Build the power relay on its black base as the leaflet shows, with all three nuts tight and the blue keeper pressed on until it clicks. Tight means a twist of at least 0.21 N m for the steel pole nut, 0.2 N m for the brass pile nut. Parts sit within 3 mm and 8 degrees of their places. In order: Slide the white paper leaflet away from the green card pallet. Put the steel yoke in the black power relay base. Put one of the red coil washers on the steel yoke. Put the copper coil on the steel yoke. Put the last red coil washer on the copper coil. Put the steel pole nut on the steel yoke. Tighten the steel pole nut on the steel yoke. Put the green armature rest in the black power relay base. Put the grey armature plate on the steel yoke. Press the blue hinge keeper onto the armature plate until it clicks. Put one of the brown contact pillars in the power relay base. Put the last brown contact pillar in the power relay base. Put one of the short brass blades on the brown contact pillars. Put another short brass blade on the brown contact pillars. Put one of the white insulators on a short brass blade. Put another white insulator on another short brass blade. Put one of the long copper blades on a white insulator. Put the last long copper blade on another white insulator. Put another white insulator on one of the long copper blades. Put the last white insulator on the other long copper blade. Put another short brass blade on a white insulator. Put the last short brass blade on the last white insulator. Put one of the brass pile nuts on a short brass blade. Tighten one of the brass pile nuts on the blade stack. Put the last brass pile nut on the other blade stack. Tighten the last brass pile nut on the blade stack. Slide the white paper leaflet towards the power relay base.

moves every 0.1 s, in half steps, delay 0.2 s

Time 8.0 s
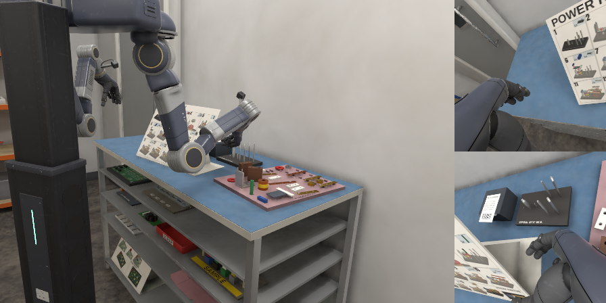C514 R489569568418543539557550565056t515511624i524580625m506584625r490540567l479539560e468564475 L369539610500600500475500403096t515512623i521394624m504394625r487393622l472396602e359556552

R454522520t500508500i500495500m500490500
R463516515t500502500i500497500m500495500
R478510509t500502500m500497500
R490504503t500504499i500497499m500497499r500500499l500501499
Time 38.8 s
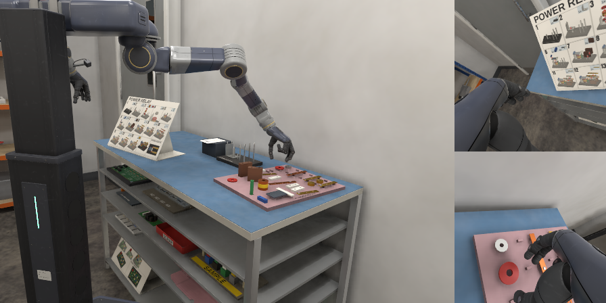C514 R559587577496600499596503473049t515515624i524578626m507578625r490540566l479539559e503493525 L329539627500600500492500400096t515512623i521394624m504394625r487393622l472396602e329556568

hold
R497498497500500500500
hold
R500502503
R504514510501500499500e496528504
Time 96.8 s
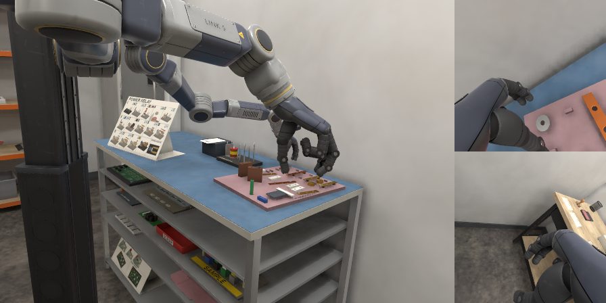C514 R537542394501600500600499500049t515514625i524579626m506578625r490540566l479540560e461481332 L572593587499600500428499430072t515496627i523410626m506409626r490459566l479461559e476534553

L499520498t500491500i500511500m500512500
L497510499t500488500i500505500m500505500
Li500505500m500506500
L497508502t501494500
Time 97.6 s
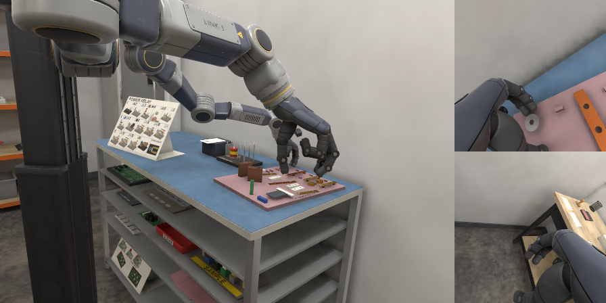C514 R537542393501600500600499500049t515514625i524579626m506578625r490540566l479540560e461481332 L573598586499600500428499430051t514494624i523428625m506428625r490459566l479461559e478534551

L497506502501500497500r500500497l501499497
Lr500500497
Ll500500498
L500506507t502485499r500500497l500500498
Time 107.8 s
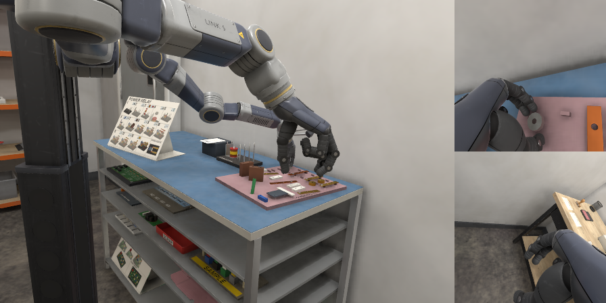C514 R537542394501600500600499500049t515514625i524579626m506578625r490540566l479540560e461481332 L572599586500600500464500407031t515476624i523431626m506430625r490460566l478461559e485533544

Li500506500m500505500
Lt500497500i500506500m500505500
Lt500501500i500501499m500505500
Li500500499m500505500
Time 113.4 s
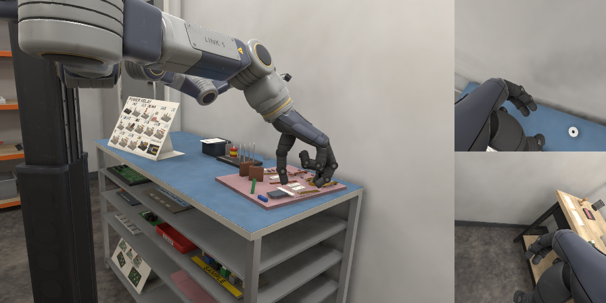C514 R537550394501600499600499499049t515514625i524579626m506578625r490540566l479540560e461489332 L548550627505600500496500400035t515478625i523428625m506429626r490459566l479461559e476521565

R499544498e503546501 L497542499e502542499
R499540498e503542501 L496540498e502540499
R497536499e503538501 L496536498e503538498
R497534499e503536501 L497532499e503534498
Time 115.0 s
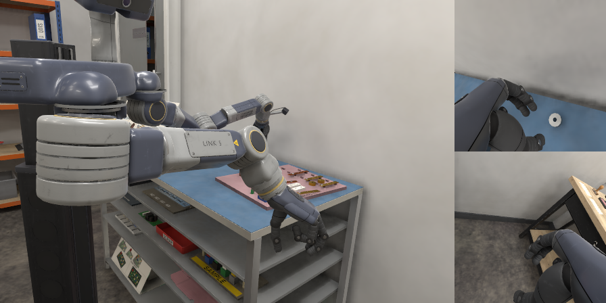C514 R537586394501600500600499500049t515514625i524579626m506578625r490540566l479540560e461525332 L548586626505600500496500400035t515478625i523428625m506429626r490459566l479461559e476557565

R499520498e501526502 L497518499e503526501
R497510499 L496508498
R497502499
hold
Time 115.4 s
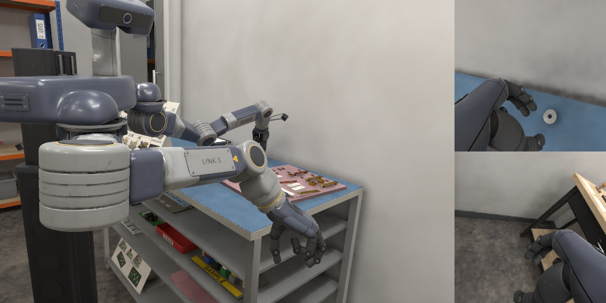C514 R537591394501600500600499500049t515514625i524579626m506578625r490540566l479540560e461530332 L548591627505600500496500400035t515478625i523428625m506429626r490459566l479461559e476563565

hold
L506510506
L514518510
L515522512499500498500
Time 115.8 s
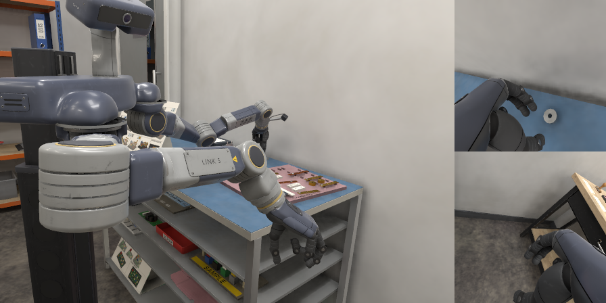C514 R537591394501600500600499500049t515514625i524579626m506578625r490540566l479540560e461530332 L549592627505600500496500400035t515478625i523428625m506429626r490459566l479461559e477562565

L512524511
L508528509
L506528506
L504524502
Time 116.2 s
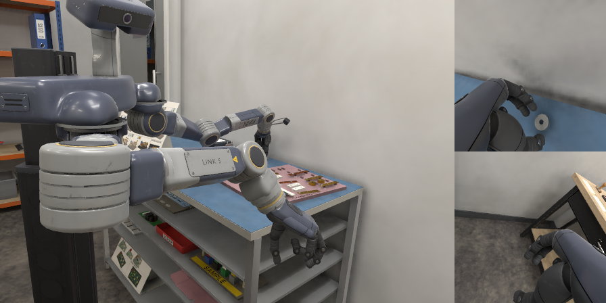C514 R537591394501600500600499500049t515514625i524579626m506578625r490540566l479540560e461530332 L552598630505600499496499400035t515478625i523428625m506429626r490459566l479461559e481560563

L500520500
L497510499
L496502498
Lm500499500
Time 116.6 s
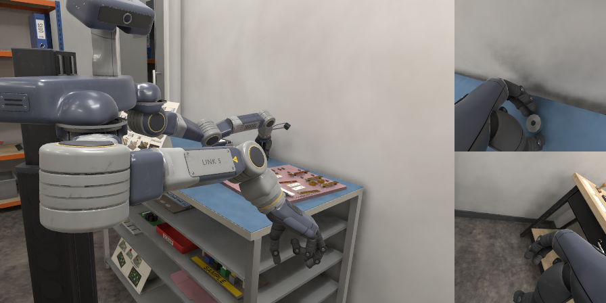C514 R537591394501600500600499500049t515514625i524579626m506578625r490540566l479540560e461530332 L553602630505600500496500400035t515478625i523428625m506429625r490459566l479461559e481560562

hold
Lt500494500i500504500m500504500
Li500505500m500505500
L496500498500498500500t500494500
L496502498t500495500i500505500m500505500
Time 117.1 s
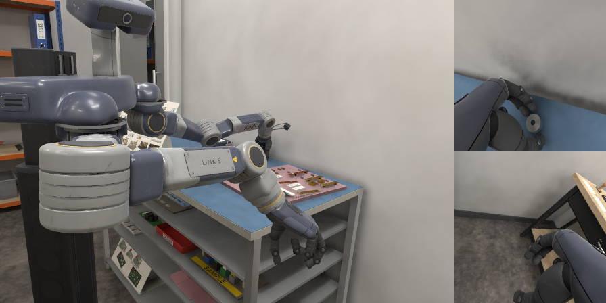C514 R537591394501600500600499500049t515514625i524579626m506578625r490540566l479540560e461530332 L553602630505600500496500400029t515475625i523431625m507430625r490459566l479461559e481561562

L499502498499502498500t500495500i500505500m500505500
L499502498497500499500t500498500i500505500m500505500
Lt500500499i501500500m500506500
L498502497500500500500m500506499
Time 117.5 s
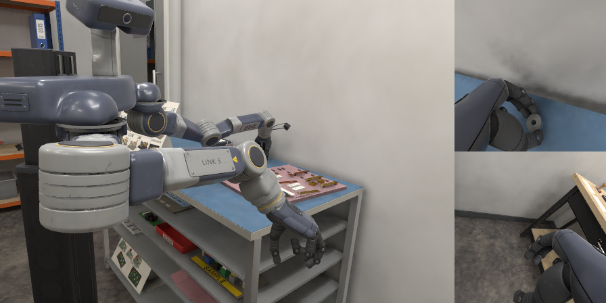C514 R537591394501600500600499500049t515514625i524579626m506578625r490540566l479540560e461530332 L552602630506600500496500400023t515472625i523434626m507433626r490459566l479461559e481560562

L498502497500502500500t501492498i500504499m500502499
Lt501485497i499507498m499504498r500500498l500499498
Lt501481496i498509498m499505498r500500497l501500497
Lt502483496m499506498
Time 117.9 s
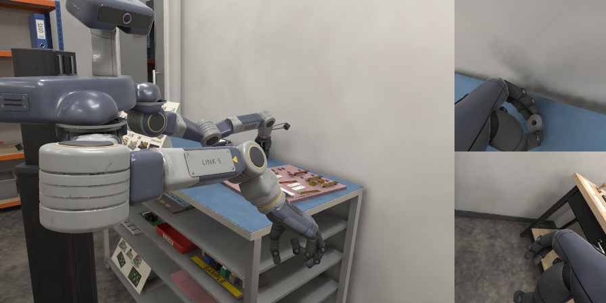C514 R537591394501600500600499500049t515514625i524579626m506578625r490540566l479540560e461530332 L552602630505600500496500400021t515472624i524435626m507436625r490459566l479461559e481560562

Lt502485496r500500497l501499498
L499498498i499510497r500500497l500500498
L499482498l500500498
L500462500t502488496i499509497m500505498r500500497l500500498
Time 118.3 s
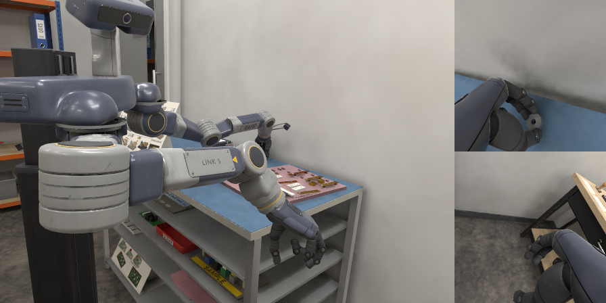C514 R537591394501600500600499500049t515514625i524579626m506578625r490540566l479540560e461530332 L553602630505600499496500400019t514469625i524435626m506436625r490459561l479460556e481560562

L498454501t502490497i499507498m500504499l500499498
L496460498r499499497l500499498
L496478498l500499498
hold
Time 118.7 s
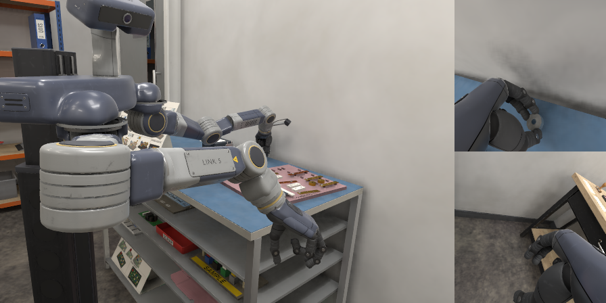C514 R537591394501600500600499500049t515514625i524579626m506578625r490540566l479540560e461530332 L553594630505600499496499400019t514470624i525435626m506436625r490459558l479460553e482557563

Lt502489497i498507498r500499498l500499499
hold
L497496499
R497494499 L497490499
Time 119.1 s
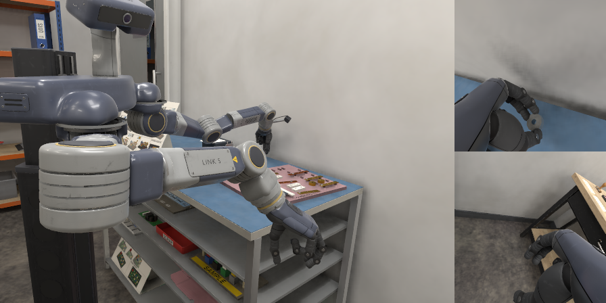C514 R537591394501600499600499500049t515514625i524579626m506578625r490540566l479540560e461530332 L553594630505600499496499400019t514470624i524435626m506436625r490458557l478459552e482557563

R497484499e503486501 L496482498e500482500
R499472498e503472501 L498472497e500470500
R499464498e503466501 L497462499e502462499
R497456499e501462502 L496454498e503460498
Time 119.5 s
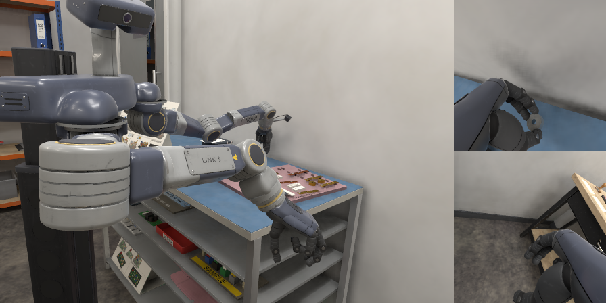C514 R537588394501600500600499500049t515514625i524579626m506578625r490540566l479540560e461527332 L553590630505600499496500400019t514470624i524435626m506436625r490458556l478458551e482553563

R497452499e501458502 L498450497e503456498
R496458498e503462501 L497456499e503458498
R499464498e503466501 L497464499e503462498
R499466498e503468501 L498466497e503464498
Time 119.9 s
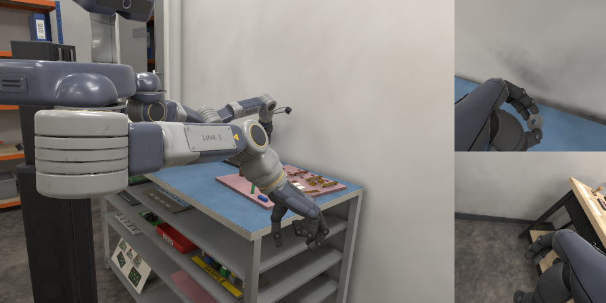C514 R537578394501600499600499500049t515514625i524579626m506578625r490540566l479540560e461518332 L553580630505600499496500400019t514470624i524435626m506436625r490458556l478458551e482544563

R499462498e503464501 L498462497e503462498
R497460499e503462501 L497458499e503458498
R497460499e503464501 L497460499e503460498
R497466499e503466501 L496464498e503464498
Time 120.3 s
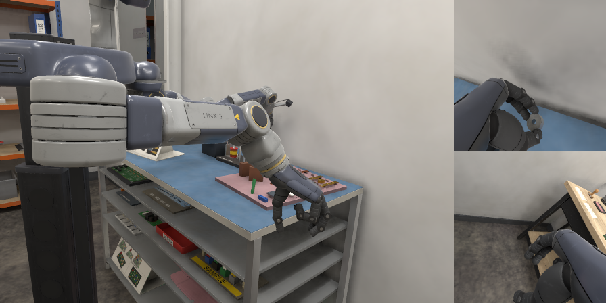C514 R537571394501600500600499500049t515514625i524579626m506578625r490540566l479540560e461510332 L553573630505600499496500400019t514470624i524435626m506436625r490458556l478458551e482536563

R499464498e503464501 L498462497e502462499
R499462498e503466501 L499462498e502460499
R499466498e503468501 L497466499e503464498
R496468498e503468501 L496466498e503466498
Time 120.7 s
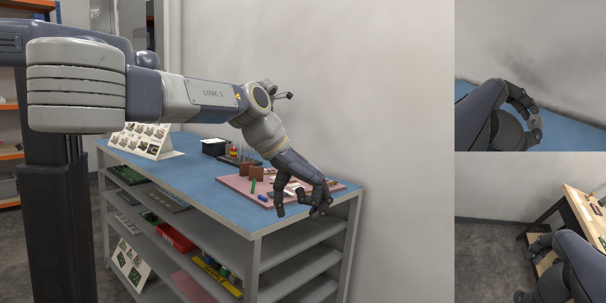C514 R538562394501600499600499500049t515514625i524579626m506578625r490540566l479540560e461502332 L553564630505600499496499400019t514470624i524435626m506436625r490458556l478458551e482528563

R497464499e503466501 L496462498e503462498
R497462499e503464501 L496460498e503460498
R497460499e503462501 L496458498e503458498
R497458499e503460501 L496456498e503456498
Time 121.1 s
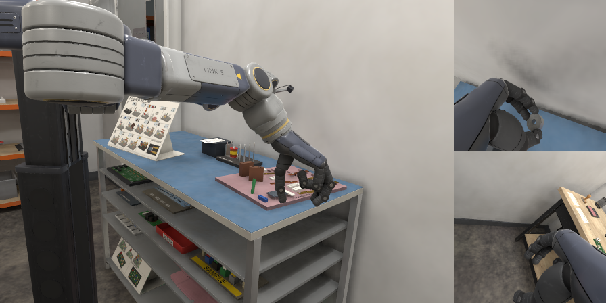C514 R537554394501600500600499500049t515514625i524579626m506578625r490540566l479540560e461494332 L553556630505600499496500400019t514470624i524435626m506436625r490458556l478458551e482520563

R498458497e503458501 L497456499e503454498
R498460497e503458501 L497458499e503456498
R497464499e503462501 L498464497e503460498
R497474499e506470501 L498472497e501468497
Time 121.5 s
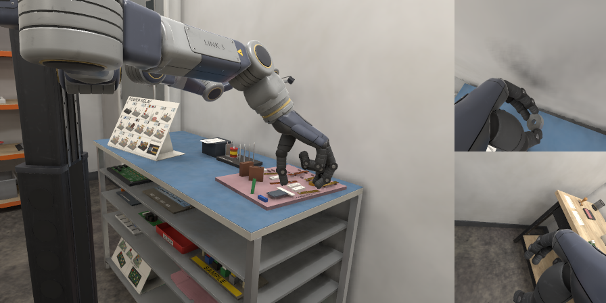C514 R537545394501600499600499500049t515514625i524579626m506578625r490540566l479540560e461484332 L553547631505600499496500400019t514470624i524435626m506436625r490458556l478458551e482511563

R497486499e506484501 L496484498e503480498
hold
hold
hold
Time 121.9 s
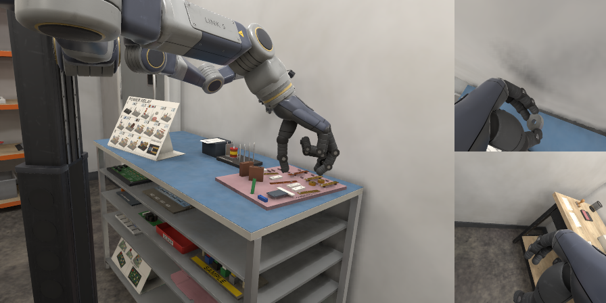C514 R537541394501600499600499499049t515514625i524579626m506578625r490540566l479540560e461480332 L553543630505600499496499400019t514470624i524435626m506436625r490458556l478458551e482507563

hold
hold
L482510495500502500500
L466526491500504500500
L449540487501506502500
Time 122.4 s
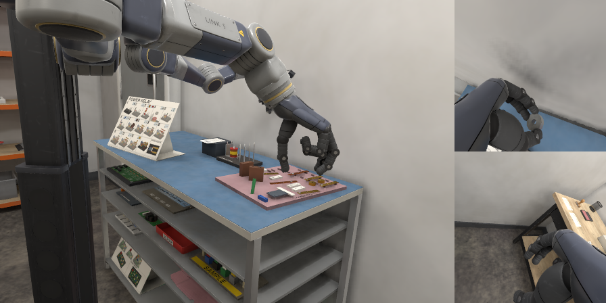C514 R537541394501600500600499500049t515514625i524579626m506578625r490540566l479540560e461480332 L552543630505600499496500400019t514470624i524435626m506436625r490458556l478458551e480509564

R497498499 L440544484501508502500
L435550480499510503500
L436552477499510503500t501487497i499509498m501504498r500499500
L433552476499512503500t501489497i499508498l500500499
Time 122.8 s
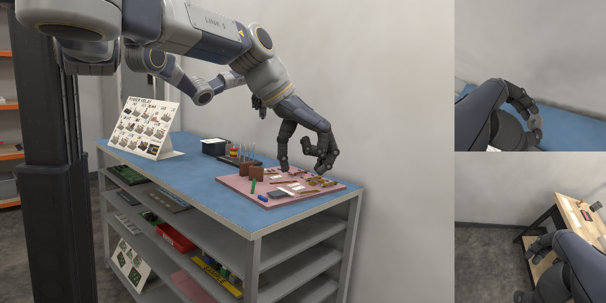C514 R537541394501600499600499500049t515514625i524579626m506578625r490540566l479540560e461480332 L539554627504600500489500401019t514470624i524435626m506436625r490458556l478458551e467525565

L431552478499512503500m500503499e431560485
L432554479499510503500m500503499e435554480
L436554482499510503500e441550471
L440550484501510502500e448544467
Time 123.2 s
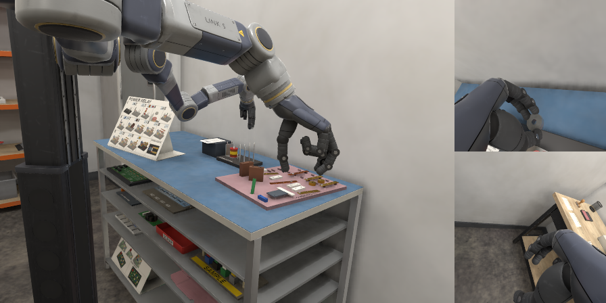C514 R537541394501600500600499500049t515514625i524579626m506578625r490540566l479540560e461481332 L524567622502600500481500402019t514470624i524435626m506436625r490457556l478458551e451540561

L445544485501508502500e453538468
L458534486499506503500
L471522492
L485512495
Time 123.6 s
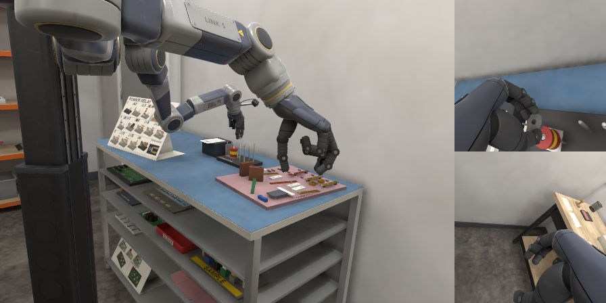C514 R537541394501600500600499500049t515514625i524579626m506578625r490540566l479540560e461480332 L514576620501600500475500403019t514470624i524435626m506436625r490457556l478459550e441548555

hold
hold
hold
hold
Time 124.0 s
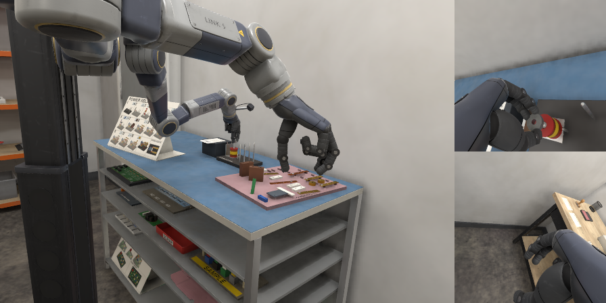C514 R537541394501600500600499500049t515514625i524579626m506578625r490540566l479540560e461480332 L511579619500600500475500403019t514470624i524435626m506436625r490457556l478459550e440549553

L497504502505500492500
L497512502509500487500t502490498
L494516502507500486500
L494514502507502486500
L496510500506500491500
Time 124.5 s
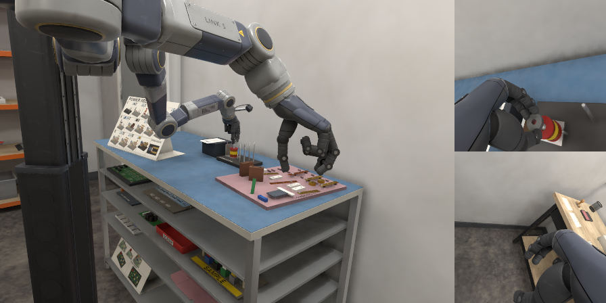C514 R537541394501600500600499500049t515514625i524579626m506578625r490540566l479540560e461480332 L511581619506600504475505403020t514470625i524435626m506436625r490457556l478459550e437552549

L499508498
hold
hold
L497498499
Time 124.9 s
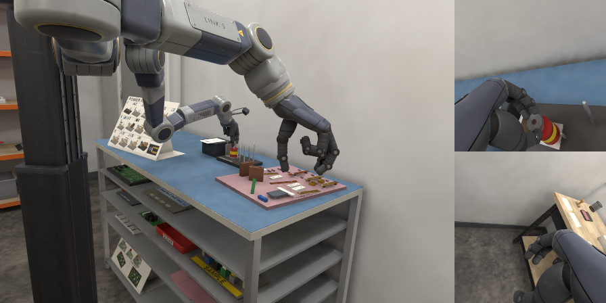C514 R537541394501600500600499500049t515514625i524579626m506578625r490540566l479540560e461480332 L511583620511599507475509404020t514470625i524435626m506436625r490457556l478459550e436554547

hold
Lt503489497
L497498499493500500500
L497498502488502500500
L495496503487502501500
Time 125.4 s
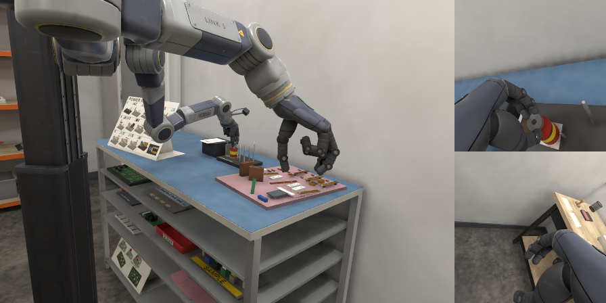C514 R537541394501600500600499500049t515514625i524579626m506578625r490540566l479540560e461480332 L511583620511599504475507403020t515470625i524435626m506436625r490457556l478459550e436554547

L497496502488500503500
L498496501492500503500
hold
hold
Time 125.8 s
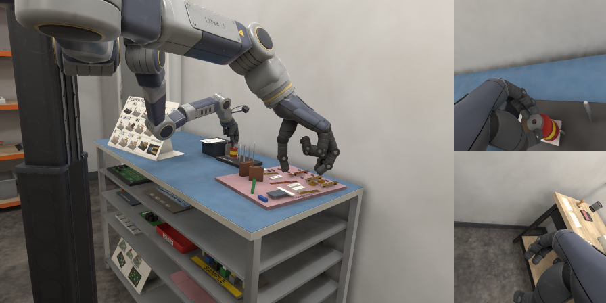C514 R537541394501600500600499500049t515514625i524579626m506578625r490540566l479540560e461480332 L511583620510599496474499403020t515470625i524435626m507436625r490457556l478459550e438551551

hold
L496502498501500497500
L496504498502500496500
L497506499
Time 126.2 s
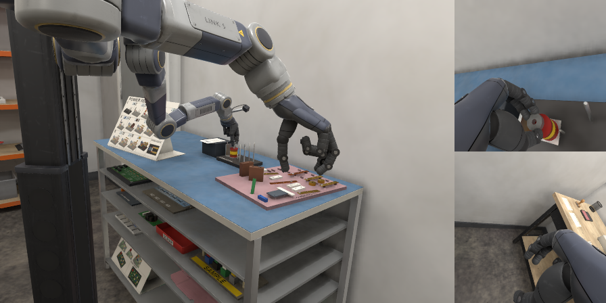C514 R537541394501600500600499500049t515514625i524579626m506578625r490540566l479540560e461480332 L511583620511599496474499403020t515470625i524435626m507436625r490457556l478459550e437552550

L499508498
L499508498
L496508498
L496504498
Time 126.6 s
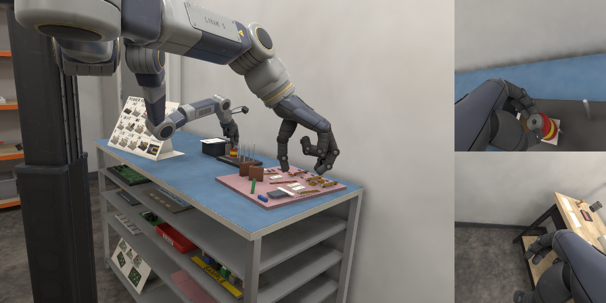C514 R537541394501600500600499500049t515514625i524579626m506578625r490540566l479540560e461480332 L511585620511599497474500403020t515470625i524435626m507436625r490457556l478459550e437552549

Lt501488497i498509497
Lt501487497i498510497m500504499
Lt501486496i498511497
L497504499501506502500t501487496i498510497
L501500497506542510500t501489497i498509497m500503499e483492511
L504498495512582519500t501491498i499507498m500502500
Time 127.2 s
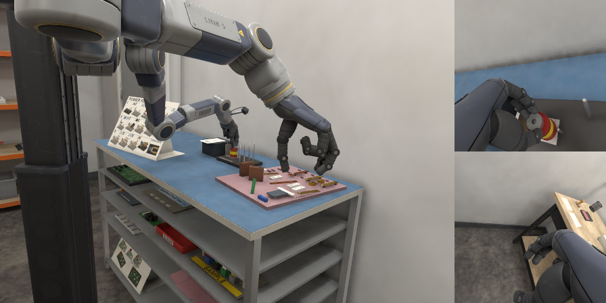C514 R537541394501600500600499500049t515514625i524579626m506578625r490540566l479540560e461480332 L511585620511599497473500404019t515470625i524435626m507436625r490457556l478459550e437553549

L502500496510596512500t501493498m500502499
L498500497505596504500t501492498i499508498m500503499
L496500498500594500500
L497500499498594501500t502491498i499509498
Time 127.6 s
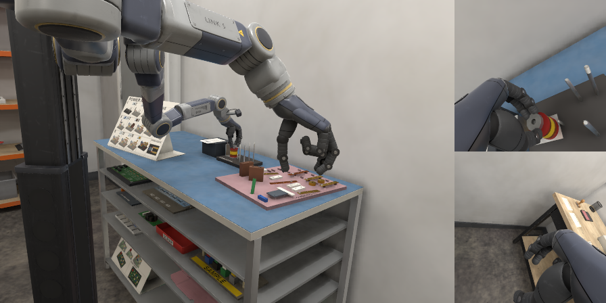C514 R537541394501600500600499500049t515514625i524579626m506578625r490540566l479540560e461480332 L511585620501600501419502442020t514470624i524435626m506435625r490457556l478459550e431548555

L497500499500592500500t502489497m500505498
L494500499499590498500
L494500499499576498500t502490498m500504499
L496498498499540498500t502491498i498508498
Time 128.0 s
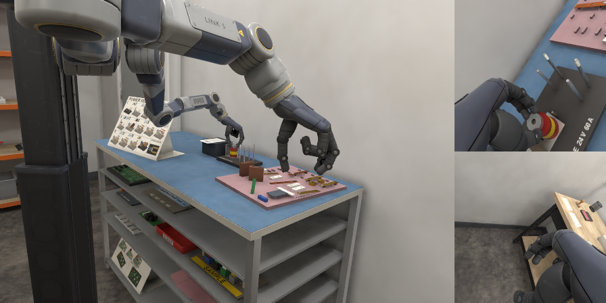C514 R537541394501600500600499500049t515514625i524579626m506578625r490540566l479540560e461480332 L511585620501600500400501499019t514470624i524435626m506436625r490457556l478459550e437537566

L496498498500512500500m500503499
Lt502492498i499507498m500502499
Lt501493498i499506498l501500501
L496500498500498500500t501496499i500504499m500501499l500500501
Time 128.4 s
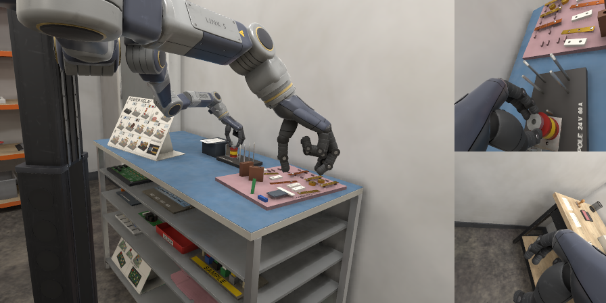C514 R538541394501600500600499500049t515514625i524579626m506578625r490540566l479540560e461480332 L511585620502600499403502526020t514470625i524435626m507436626r490457556l478459550e441532569

L498500497500492500500t500499500i500501500m500501500l499500500
L496500498501474502500t500501500i500499500m500499500l500500499e474518488
L496502498499440503500t500503500i499497500m500498500
L498500497500414500500t501504500i499496500m500497500
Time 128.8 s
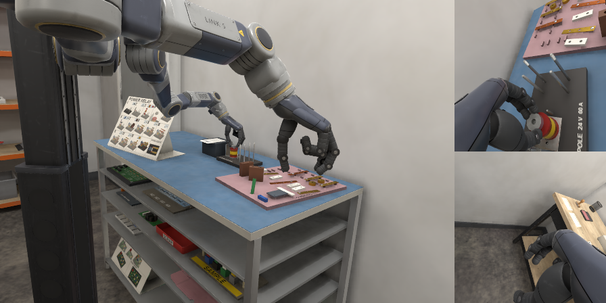C514 R537541394501600499600499500049t515514625i524579626m506578625r490540566l479540560e461480332 L511585620502600499402502521021t514471625i524434626m506435626r490457556l477459551e438534568

L500496496502406499500t501507500i499494500m500495500r500501501l500500501
L500496496502408499500m500495500r500500503l500501503
L501498497502410499500i500498500r500501504l501502506
L502498499500410500500t500501500i500501500m500499500r500503504l501501504
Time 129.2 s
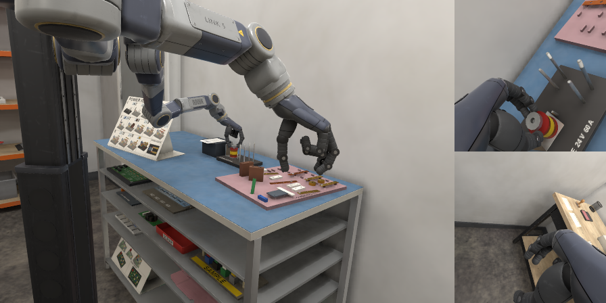C514 R537541394501600500600499500049t515514625i524579626m506578625r490540566l479540560e461480332 L511585620501600500413501451034t515477625i523428626m507429626r490458557l478459551e430546557

L502498499500406500500r500502506
L502498499500406500500l501501503e543508494
L499498498501438502500m500501500r500500504
hold
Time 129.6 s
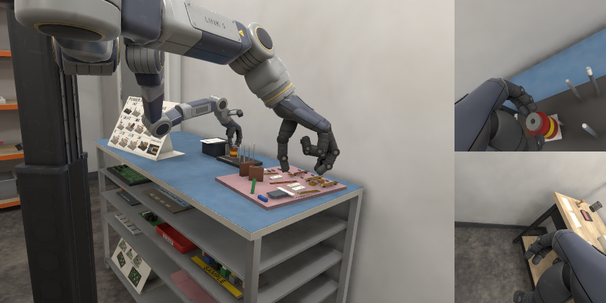C514 R537541394501600500600499500049t515514625i524579626m506578625r490540566l479540560e461480332 L511585619502600501457502410035t515478625i523428626m507428626r490460563l478460555e436551551

L497498499501496502500l500500502
L497500499500500500500r500500501
L499500498t500496500i500505500m500504500
L500498500500504500500t500494500i500507500m500506500
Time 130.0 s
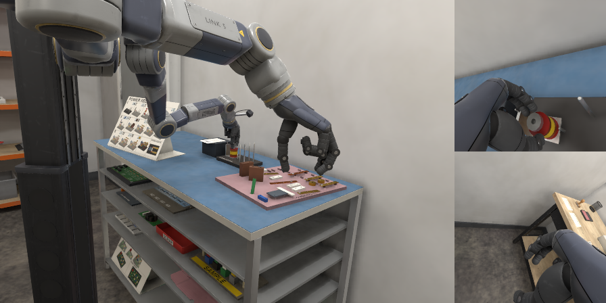C514 R537541394501600500600499500049t515514625i524579626m506578625r490540566l479540560e461480332 L511585620501600502474502403034t515478625i523429626m507428626r490460565l479461559e438551552

L500498500500508500500t500494500m500506500
L499498498500516500500t500494500i500505500m500505500
L496498498500526500500t501493498i500505498m500504498r500500499
L496500498500552500500t502482494i499511496m499509496r500500497l500499498
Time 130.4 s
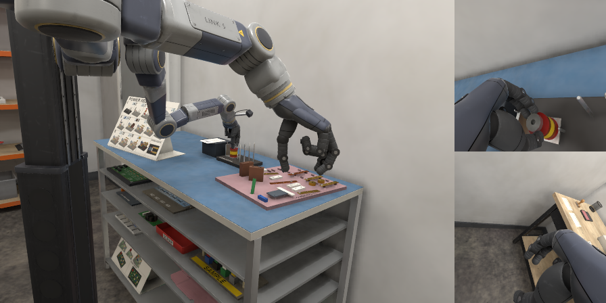C514 R538541394501600500600499500049t515514625i524579626m506578625r490540566l479540560e461480332 L511585620501600502470502405024t515473625i523434626m507434626r490460566l479461559e437551552

L496500498498580501500t502475490i498515495m499512494l501500497
L496498498500592500500r500500497e466474529
L497498499499594498500t502474489i497516494m500514494r500500497l501499498
L497498499499594498500r500500497l500500498
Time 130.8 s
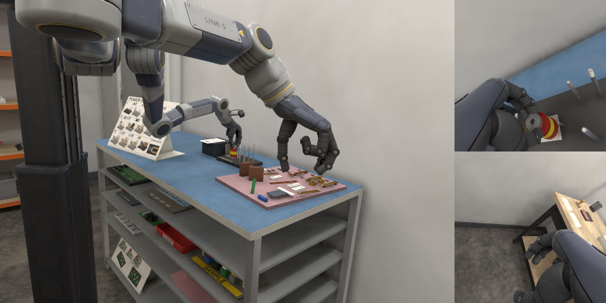C514 R537541394501600500600499500049t515514625i524579626m506578625r490540566l479540560e461480332 L511585620501600501424501435018t516468623i524436625m505435625r490460563l479461557e431548555

L497498499499592498500t502476491i498515495m500513495r500500497l500500498
L497498499500592500500t502477491i498514495m500512495r500500497l500500498
L497498499500588500500t501479492i498513496l500499498
L499496498499558498500t501481493i497512496m501510496r500499497l500499498
